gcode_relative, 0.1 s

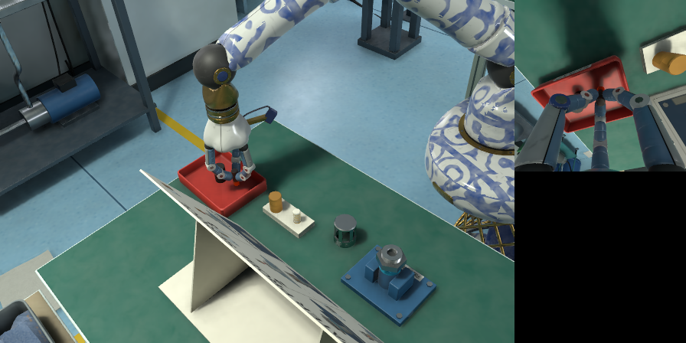R 597 -167 900, 0 0 -100, 60 80 0, 8, tips 0 -12 146, 11 6 145, -10 6 146. Camera 823 553 1616, -26 -67 -69, -89 44 -10

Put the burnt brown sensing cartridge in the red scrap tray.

G91 G1 X0.5 Y0.0 Z-3.9 A0.0 B0.0 C0.0 S0.0
M100 (thumb) 0.0 -1.3 0.9
M100 (index) 1.4 1.1 1.7
M100 (middle) -1.9 1.0 1.4
